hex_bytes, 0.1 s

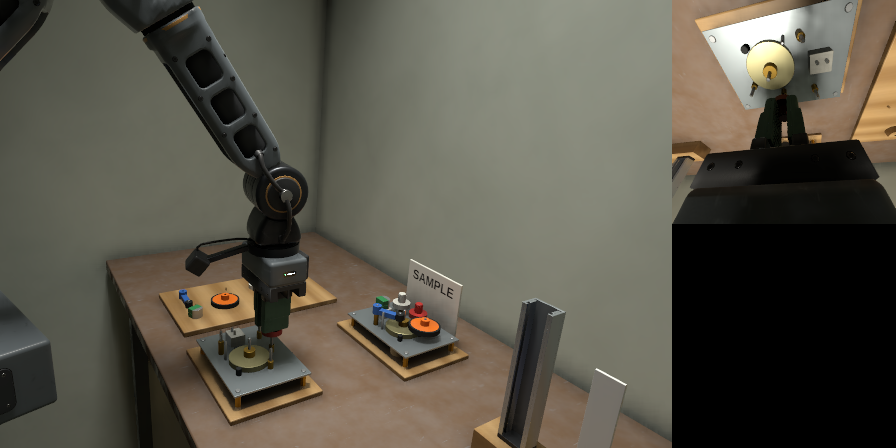R -70 339 624, 0 100 0, -54 0 84, 11. Base. Camera 422, 2 30 95, 100 -6 0

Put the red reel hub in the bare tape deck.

7F87FE81C800800800EB4800800800
